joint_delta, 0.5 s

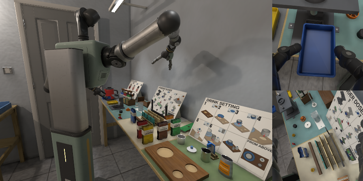R joints 52 123 -41 120 -39 40 -164, 433 -447 1304, 58 45 -68, 41 -88 -23, 126, tips 0 -75 145, 23 74 147, 0 74 147, -23 74 147. L joints 11 46 -18 109 -50 -20 141, 568 188 953, 55 -53 -65, -71 -71 -1, 52, tips 0 36 145, 23 -84 143, 0 -34 146, -23 -77 145. Torso joints 835. Base. Camera -670 -604 1296, 93 32 -19, 33 -95 -1

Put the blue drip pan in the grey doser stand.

R501501500501500500500500 L496439456349580544352486t500483496i500495497m500525493 B500500500
